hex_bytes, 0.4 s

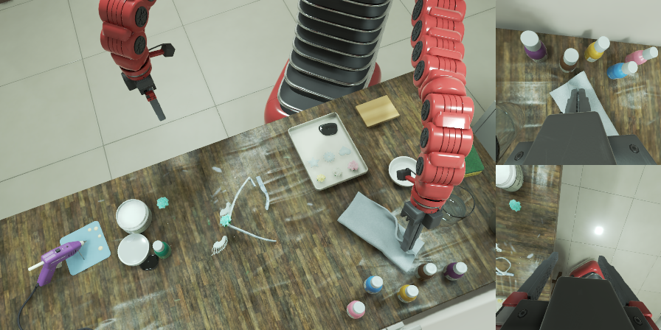R -307 875 601, 0 100 0, -43 0 90, 80. L 304 977 242, -10 89 -44, -88 -28 -37, 3. Camera 1021, -7 90 43, 100 7 0

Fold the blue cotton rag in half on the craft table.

7FF7FF8008008008000008AD70674C93F7FF882F62
